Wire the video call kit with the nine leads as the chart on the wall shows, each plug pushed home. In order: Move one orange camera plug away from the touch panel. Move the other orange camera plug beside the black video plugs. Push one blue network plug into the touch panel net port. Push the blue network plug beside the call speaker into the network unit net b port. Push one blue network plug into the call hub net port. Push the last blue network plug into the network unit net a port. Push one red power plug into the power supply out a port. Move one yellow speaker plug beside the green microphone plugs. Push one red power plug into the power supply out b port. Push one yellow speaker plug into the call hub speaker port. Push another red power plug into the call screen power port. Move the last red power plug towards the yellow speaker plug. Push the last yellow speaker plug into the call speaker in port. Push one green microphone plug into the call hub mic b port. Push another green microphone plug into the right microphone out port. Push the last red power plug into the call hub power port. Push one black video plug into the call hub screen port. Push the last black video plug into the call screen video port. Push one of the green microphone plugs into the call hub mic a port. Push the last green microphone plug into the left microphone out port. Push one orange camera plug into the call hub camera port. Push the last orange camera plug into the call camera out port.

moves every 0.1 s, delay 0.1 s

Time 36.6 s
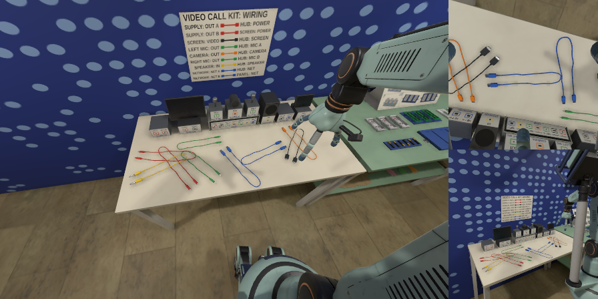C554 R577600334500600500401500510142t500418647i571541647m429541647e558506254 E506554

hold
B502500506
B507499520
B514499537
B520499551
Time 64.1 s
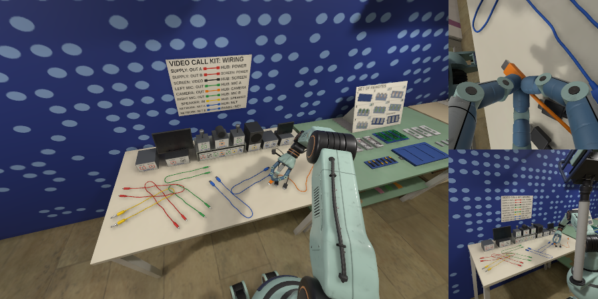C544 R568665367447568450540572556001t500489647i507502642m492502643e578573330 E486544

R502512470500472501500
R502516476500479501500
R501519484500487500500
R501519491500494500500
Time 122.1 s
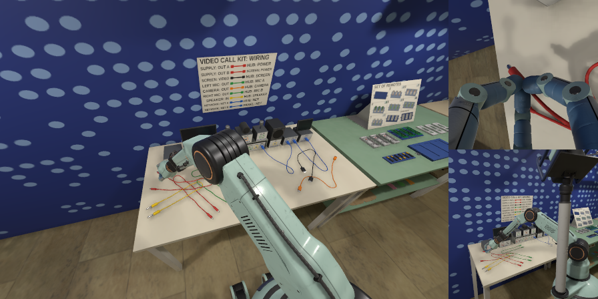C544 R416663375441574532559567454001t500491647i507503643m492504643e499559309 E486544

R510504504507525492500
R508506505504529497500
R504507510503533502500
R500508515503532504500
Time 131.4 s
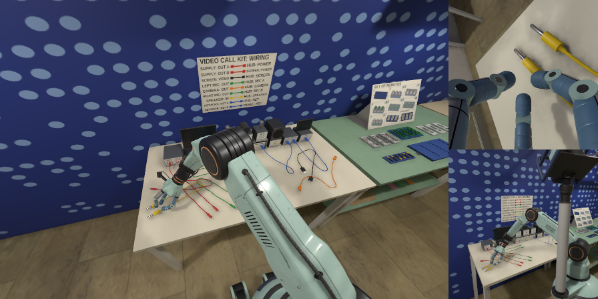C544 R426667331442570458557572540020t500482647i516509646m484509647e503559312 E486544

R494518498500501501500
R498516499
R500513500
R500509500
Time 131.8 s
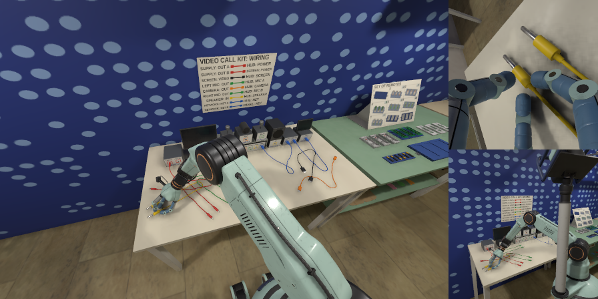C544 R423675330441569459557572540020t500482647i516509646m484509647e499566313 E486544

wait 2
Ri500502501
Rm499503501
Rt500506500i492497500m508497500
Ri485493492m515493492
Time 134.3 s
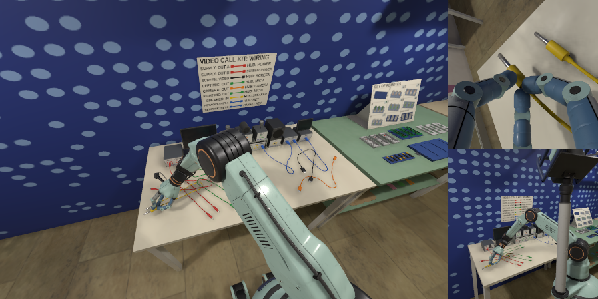C544 R423667330441569459557572540006t500483650i507503643m492503643e501560311 E486544

R502499499500499500500
R513496496500494500500
R526494493500488500500
R539491491500481500500
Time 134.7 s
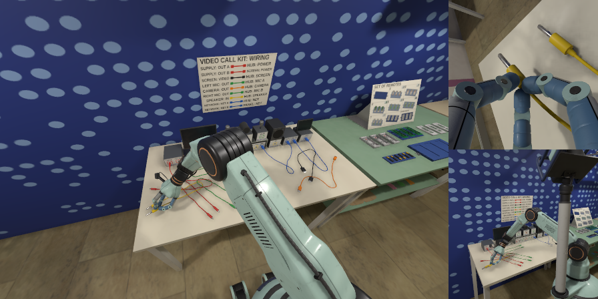C544 R427665329443569455554572543004t500487648i507503643m492503643e502559311 E486544

R547490489499475500500
R550490489499471499500
R551492491499468499500
R549494496499468500500
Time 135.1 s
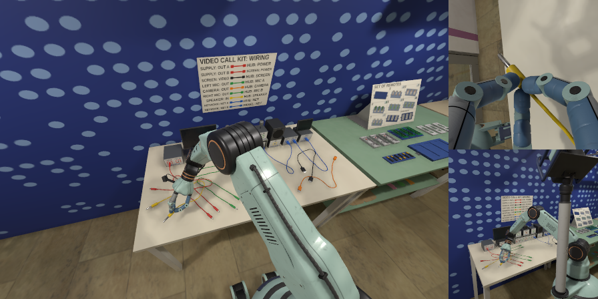C544 R448661324464569438534572560004t500487648i507503643m492503643e507556313 E486544

R547496500499468500500
R546497503500467499500
R544498505500467499500
R542499505500467499500
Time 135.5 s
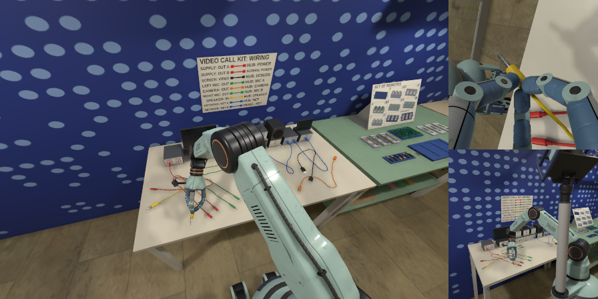C544 R470659324496569428502572569003t500487648i507503643m492503643e509558315 E486544

R542499506500467499500
R542500506500467499500
R542502506500468499500
R542503507500468499500
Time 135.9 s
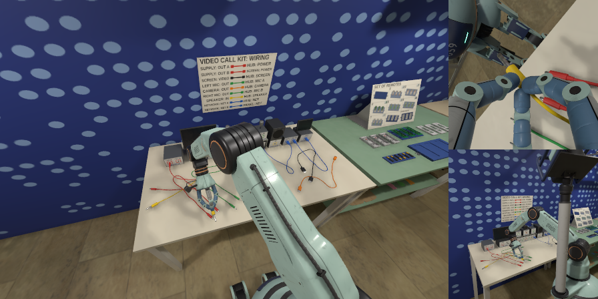C544 R489659327530569434470572562003t500487648i507503643m492503643e508558315 E486544

R542503508500467499500
R544504509500467499500
R545505509500467499500
R547506510500467499500
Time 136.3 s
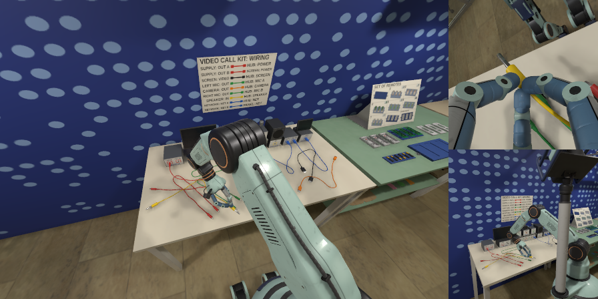C544 R509661331557569456445573541003t500487648i507503642m492503643e508554312 E486544

R548507510501467499500
R548509512501469499500
R546511512501472499500
R543513512500476500500
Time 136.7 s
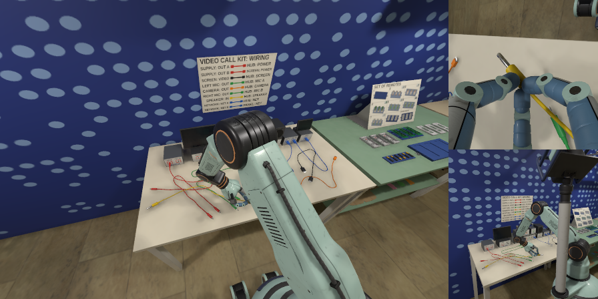C544 R531664337572568486433573512003t500487648i507503642m492503643e512547310 E486544

R536513510500481500500
R528515507500486500500
R521517505500491500500
R512517503
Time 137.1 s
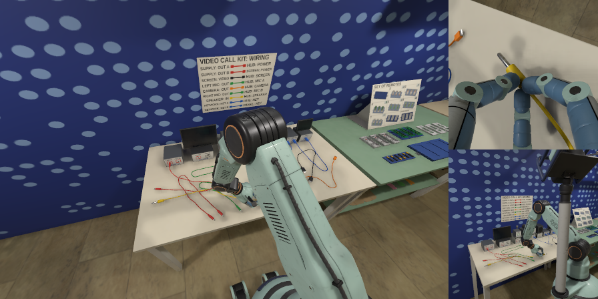C544 R545671341573568504432573495003t500487648i507503642m492503643e516546312 E486544

R504515501501498500500
R500509500
hold
R500500500
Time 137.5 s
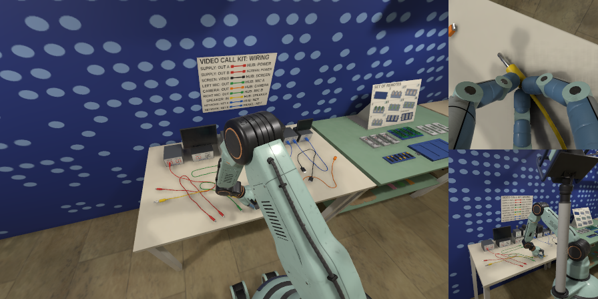C544 R547676342573568507432573494003t500487648i507503642m492503643e517550315 E486544

hold
Rt500495498i509506504m492507504
Rt500494498i511507505m490508505
Ri512508505m489508505
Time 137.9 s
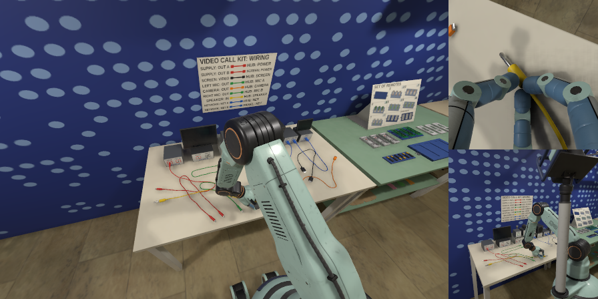C544 R547676342573568507432573494009t500485647i510505644m490506644e516550315 E486544

R500496500t500498500i505503502m495503502
R500492500t500500501
R497483499502501501500i499500500
R491476498504502501500m501499499
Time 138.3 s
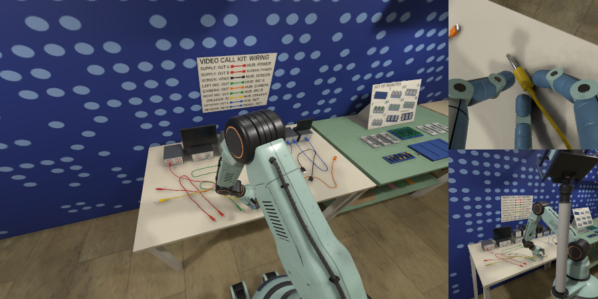C544 R547673342573568507432573494023t500481647i517510647m483510647e517549314 E486544

R475478496505503501500i499499500
R459486493505507501500
R446492493505513501500
R439496493504519501500m501500500
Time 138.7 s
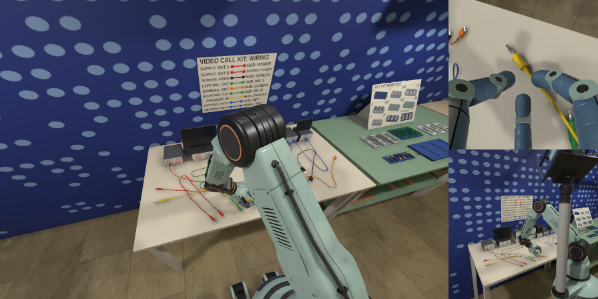C544 R533665339572569506430572506021t500482647i516509647m484509647e514543307 E486544

R438499493503525502500
R437500493502529504500
R440500493499528505500
R443499492497525506500
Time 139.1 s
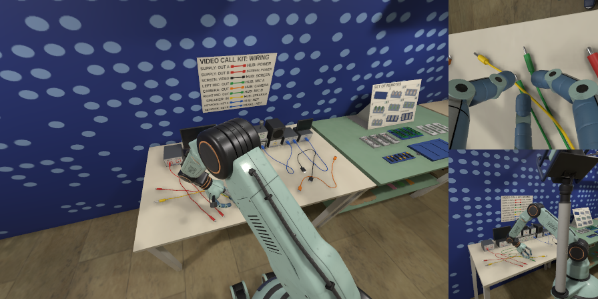C544 R506664335567572483435568534021t500482647i516509647m484509647e503550306 E486544

R449500493497520506500
R455501494496515505500
R464502495493509501500
R472502497490504497500
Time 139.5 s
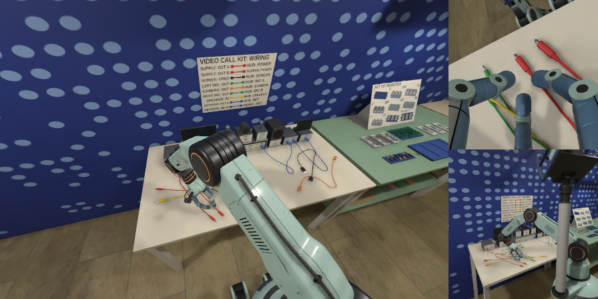C544 R484664332555575463442567547020t500482647i516509647m485509647e498559308 E486544

R484501498493502497500
hold
hold
hold
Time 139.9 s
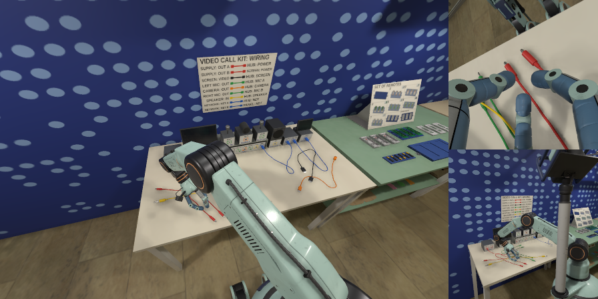C544 R478664330557570456445572543020t500482647i516509647m485509647e493568309 E486544

R500501501
hold
R503503495
R510509487
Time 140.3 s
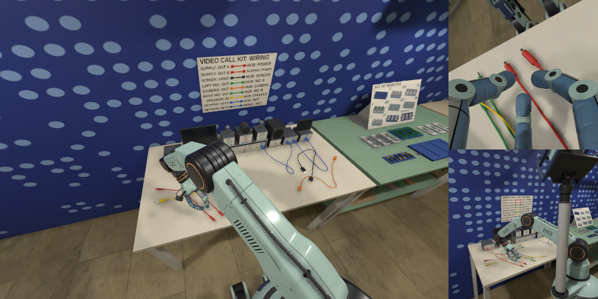C544 R479664330556570456445572543020t500482647i516509647m485509647e493569309 E486544

R513514484
R511516487
R507518492
R503518496
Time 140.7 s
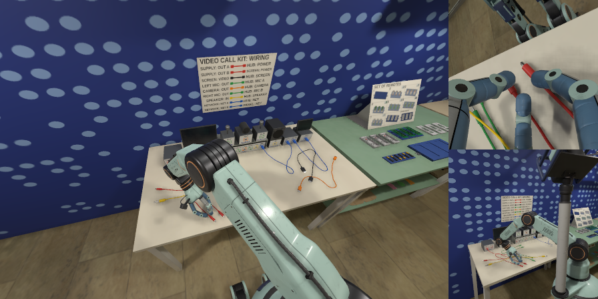C544 R483670325557570456445572543020t500482647i516509647m485509647e494566309 E486544

R501515499
R500512500500500500500
R500508500
Ri500502500
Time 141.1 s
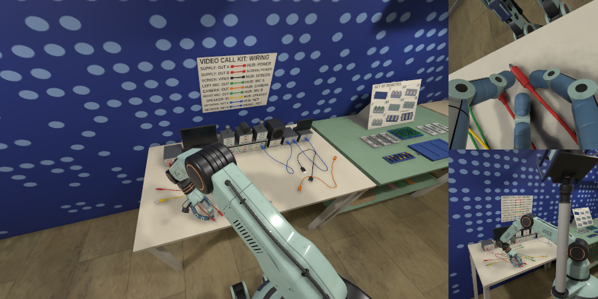C544 R484676324557569455446572543018t500482647i516506646m485507646e493571310 E486544

Ri500504501
Ri500505501m499505502
Ri500506501
Rt500509500i484495492m515494492
hold
Ri488494494m512495493
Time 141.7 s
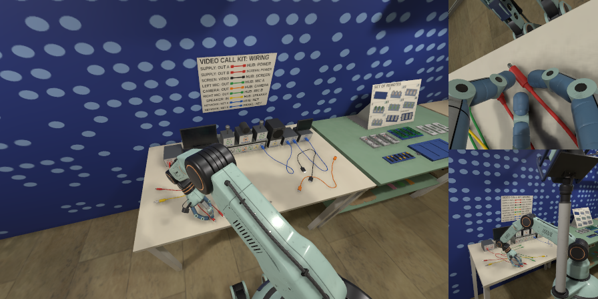C544 R484676324557569456445572543013t500483647i513505645m487505645e493571310 E486544

Ri492497495m509498495
Rt500504498i492498495m510498495
Rt500506497m511497494
Rt500507496i491498495
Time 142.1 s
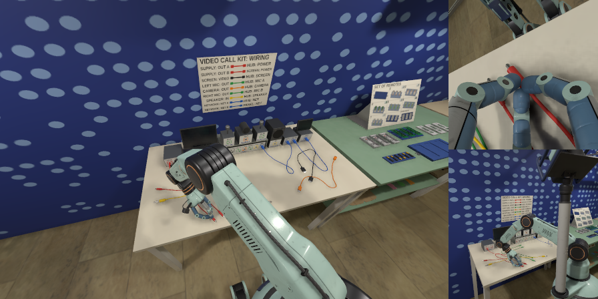C544 R484677324557569455445572543002t500489648i508503642m492502642e493571310 E486544

Rt500507496
Rt500507496
hold
hold
hold
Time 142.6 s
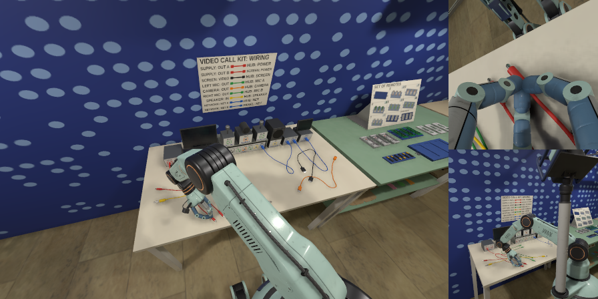C544 R484677324557569455445572543001t500491646i508503642m493503642e493571310 E486544

R500494500
R500487500
R500478500
R500474500
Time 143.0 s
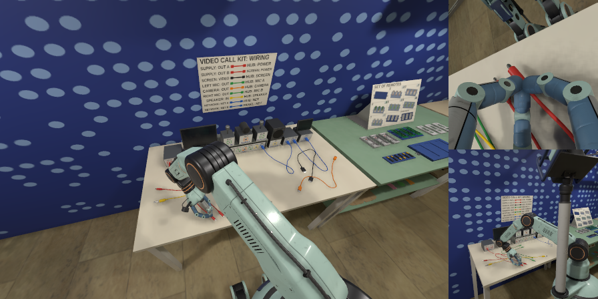C544 R484673324557569456445572543001t500492645i508503642m493503642e493569310 E486544

R500482500
hold
hold
hold
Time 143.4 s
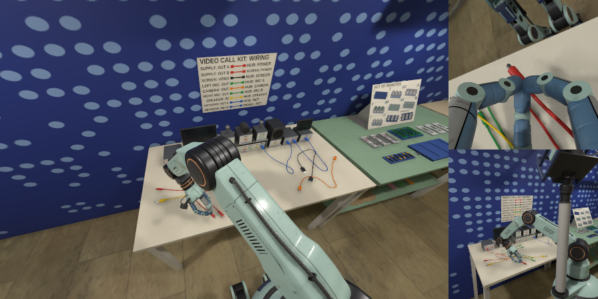C544 R484667324557570456445572543001t500492645i508503642m493503642e495564308 E486544

hold
hold
hold
R493491507503494503500
R486482514506487507500
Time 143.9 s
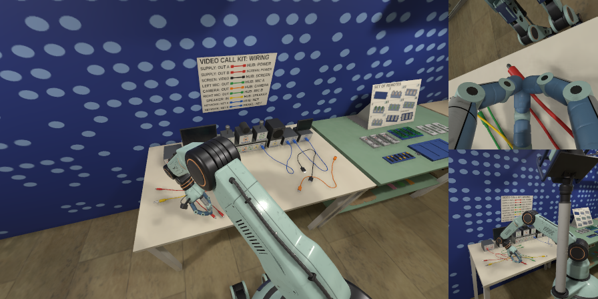C544 R484667324557569456445572543001t500492645i508503642m493503642e495564308 E486544

R481482519508479509500
R478486523510473510500
R477490524509470508500
R477492523508468507500
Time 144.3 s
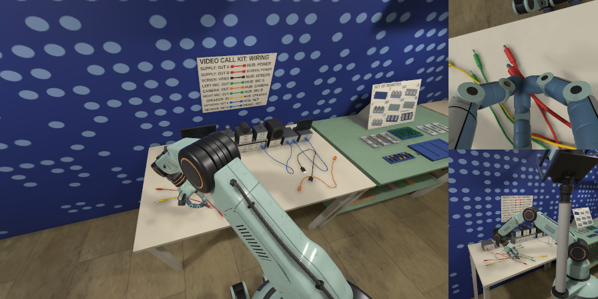C544 R476660333557580480426560531001t500492645i508503642m493503642e494556302 E486544

R479496522507468505500
R479497522506467503500
R480498521505467502500
R481498520504466501500
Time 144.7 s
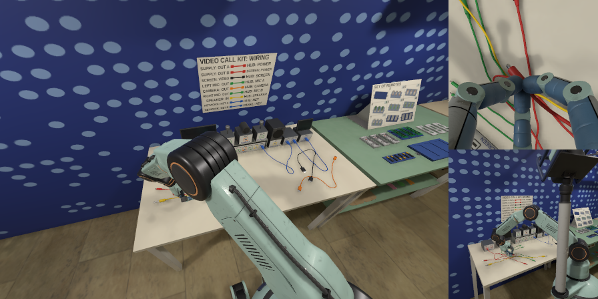C544 R467658344551585515415552497000t500492645i508503642m493503642e491551296 E486544

R482499520504466499500
R483501520504467498500
R482502520503467497500
R482502521503467497500
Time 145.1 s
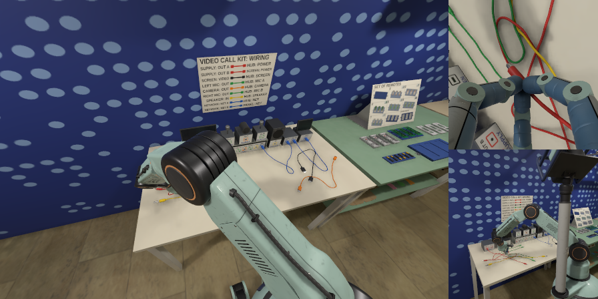C544 R458658353537583542427554459000t500492645i508503642m493503642e491549293 E486544

R482503522503467496500
R482504524504467495500
R481506526504467494500
R480508527504467494500
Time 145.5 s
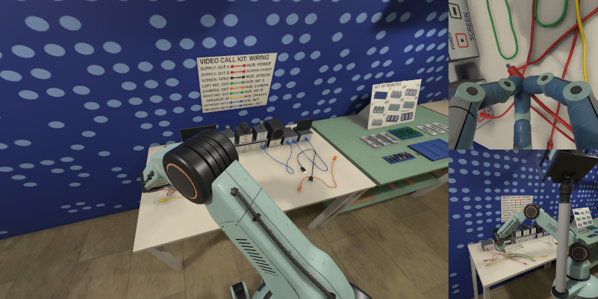C544 R449659364517579559458560432000t500492645i508503642m493503642e492549294 E486544

R479510529504467494500
R479513532505468493500
R480514535506472494500
R482516537506477496500
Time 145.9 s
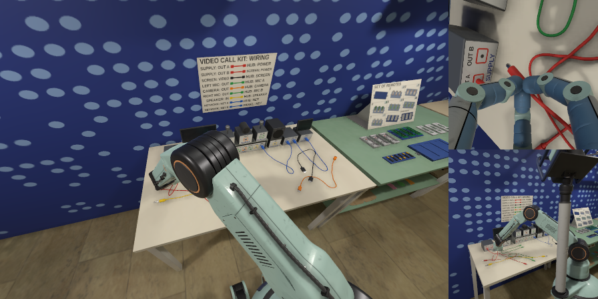C544 R439663376494575566500567425000t500492645i508503642m493503642e492554299 E486544

R488514534505487499500
R494512528504495501500
R497507517
hold
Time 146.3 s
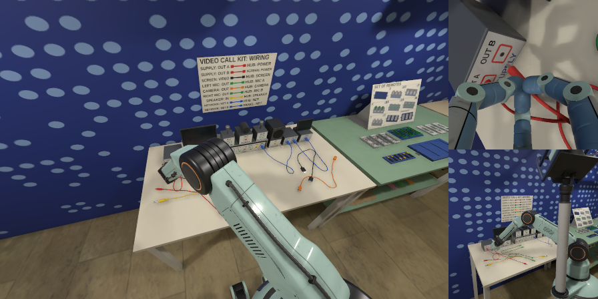C544 R433668390482570569519571432000t500492645i508503642m493503642e492564306 E486544

hold
hold
hold
hold
